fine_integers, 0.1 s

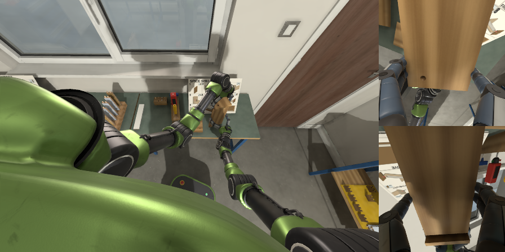R 653 25 132, 74 68 2, -68 74 0, 115, tips 0 -66 145, 12 66 147, -12 66 147. L 675 42 277, 4 4 -100, 67 -74 0, 113, tips 0 62 146, 12 -68 146, -12 -68 146. Base. Camera 90 26 956, 43 19 -88, 40 -92 0
65278,2530,13199,-5733,14757,5884,11462,0,-6556,14544,1152,6609,14675,-1151,6622,14668,67522,4191,27697,-29065,-11194,-853,11286,0,6187,14575,1152,-6809,14609,-1151,-6810,14582,0,0,0

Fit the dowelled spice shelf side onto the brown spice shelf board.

65179,2522,13023,-5746,14772,5877,11791,0,-6756,14544,1151,6909,14675,-1151,6922,14668,67311,4276,26476,-29020,-11172,-739,9825,0,1774,14464,1151,-2708,14873,-1151,-2787,14842,-15,-12,-2
